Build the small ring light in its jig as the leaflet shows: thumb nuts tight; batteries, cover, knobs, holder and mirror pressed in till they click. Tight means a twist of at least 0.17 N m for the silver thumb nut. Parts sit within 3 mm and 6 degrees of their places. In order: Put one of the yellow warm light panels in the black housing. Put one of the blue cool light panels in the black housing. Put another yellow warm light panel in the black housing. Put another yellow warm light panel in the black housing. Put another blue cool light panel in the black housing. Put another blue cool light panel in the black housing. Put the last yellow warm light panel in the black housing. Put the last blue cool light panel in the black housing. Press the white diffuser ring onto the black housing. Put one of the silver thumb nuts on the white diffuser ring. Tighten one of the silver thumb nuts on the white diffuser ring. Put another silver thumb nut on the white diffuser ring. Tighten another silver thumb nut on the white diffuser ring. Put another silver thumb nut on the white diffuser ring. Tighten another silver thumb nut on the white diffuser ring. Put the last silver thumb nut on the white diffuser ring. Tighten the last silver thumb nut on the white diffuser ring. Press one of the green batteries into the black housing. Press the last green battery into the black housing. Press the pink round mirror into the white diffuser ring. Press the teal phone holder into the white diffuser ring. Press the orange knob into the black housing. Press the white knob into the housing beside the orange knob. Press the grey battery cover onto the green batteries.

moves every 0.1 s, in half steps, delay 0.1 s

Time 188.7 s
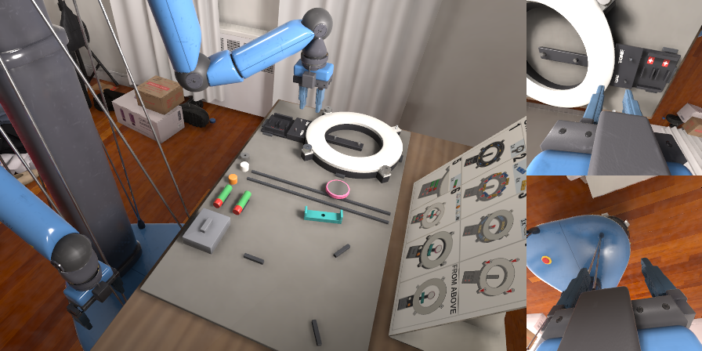C544 R406713356500600500453500412094e355598381 L536638470506600501409505540036e455608459

L426502438492404500505
L422502439490404501500
L422502439491406503500
L424500440493410504500
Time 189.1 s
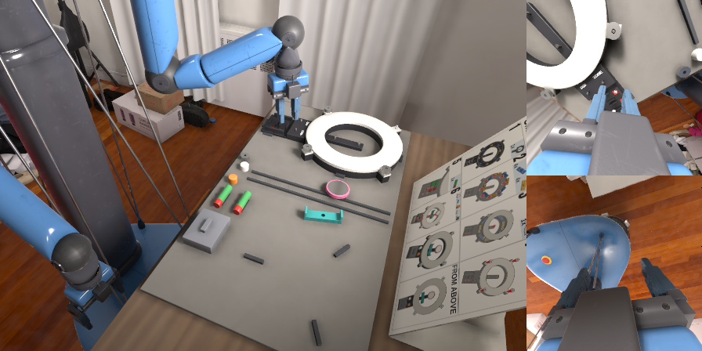C544 R406713356500600500453500412094e355598381 L519639456507600501405507468031e438608458

L427500442493416504500
L430502442494418506500
L436512445496418507500
L441532451497416508500
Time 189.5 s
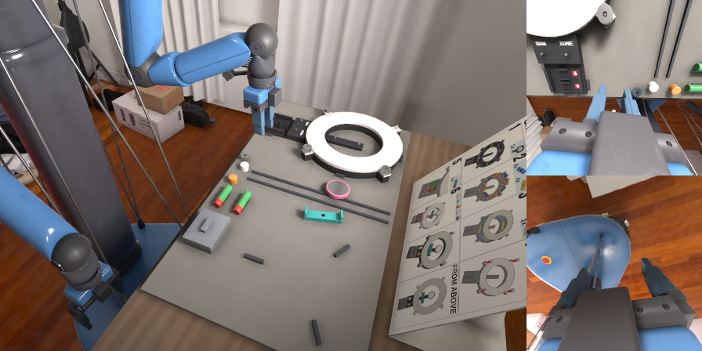C544 R406713356500600500453500412094e355598381 L500639442504600500453502412031e425606463

L452544460498424507500
L473546478499442504500
L490536493499464501500
L499518499499484501500
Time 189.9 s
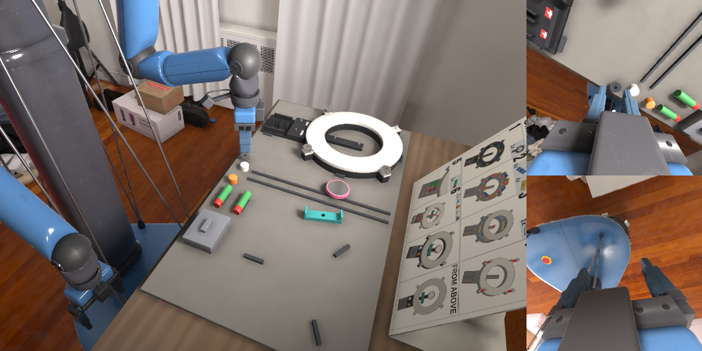C544 R406713356500600500453500412094e355598381 L491645434500600501501501400031e421605469

hold
hold
L500506497500512500500
L500512497500524500500
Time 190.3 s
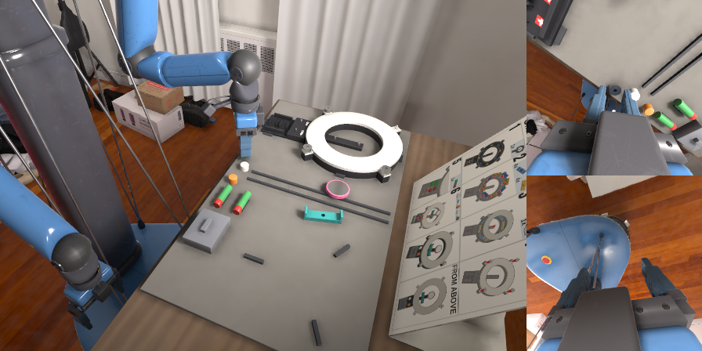C544 R406713356500600500453500412094e355598381 L490649433500600500513500401031e421605470

L501514499500528500500
L500512500500524500500
L500514500500514500500
L500516500
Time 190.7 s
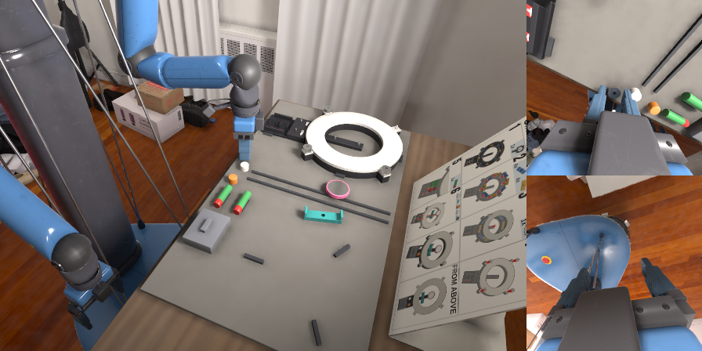C544 R406713356500600500453500412094e355598381 L490652433500600500495500400031e421605470

hold
hold
L500500500500500500469
hold
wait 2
